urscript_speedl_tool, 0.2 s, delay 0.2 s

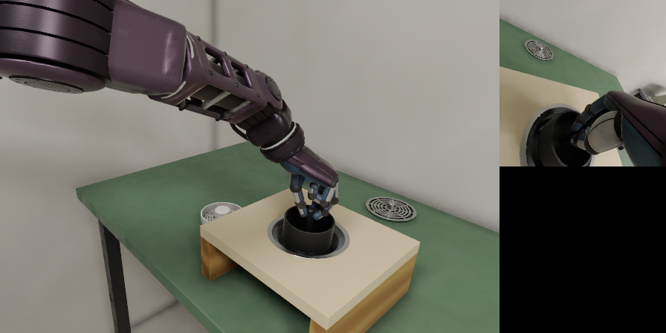R 103 294 512, 0 100 0, 100 0 8, 3, tips 13 31 105, 20 45 105, 5 49 106, -8 36 48, -18 35 44. Base. Camera 437, 1 40 92, 100 -3 0

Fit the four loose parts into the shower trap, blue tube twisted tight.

speedl(in_tool([-0.018, 0.008, 0.066, 0.00, 0.00, 0.00]), a=5)
rq_move(254)
set_thumb([0.000, 0.000, 0.000])
set_index([0.000, 0.000, 0.000])
set_middle([0.000, 0.000, 0.000])
set_ring([0.000, 0.000, 0.000])
set_little([0.000, 0.000, 0.000])
set_base([0.000, 0.000, 0.00])
